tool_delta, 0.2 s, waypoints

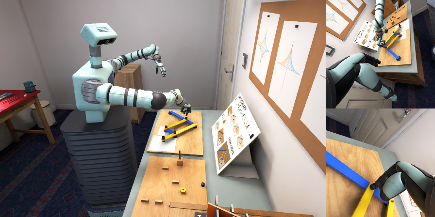R 129 661 1146, -1 100 0, 87 1 50, 0, tips 19 39 68, 14 44 105, 5 36 63. L -45 461 1476, 0 100 0, -57 0 82, 81, tips 13 10 103, 18 -89 104, 3 -90 105. Base. Camera 734, -2 46 89, 100 5 0

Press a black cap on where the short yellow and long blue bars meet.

R497497502t499499500i501496499m500500500 L500500500 B500500500
